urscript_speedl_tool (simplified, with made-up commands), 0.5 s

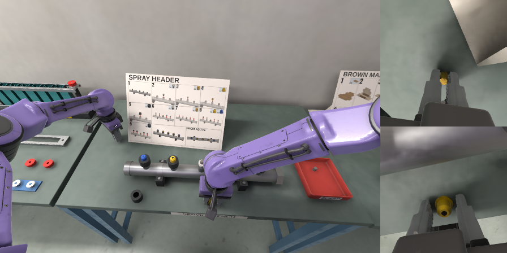R 76 604 232, 0 100 0, 100 0 -8, 34. L -329 599 511, 0 100 0, 71 0 -70, 11. Base. Head 5 46. Camera 622, 0 72 69, 100 0 0

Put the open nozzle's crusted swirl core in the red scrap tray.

right: speedl(in_tool([0.001, 0.000, -0.095, 0.00, 0.00, 0.00]), a=5)
right: rq_move(163)
left: speedl(in_tool([0.001, 0.000, -0.086, 0.00, 0.00, 0.00]), a=5)
left: rq_move(255)
set_base([0.000, 0.000, 0.000])
set_head([0.00, 0.00])
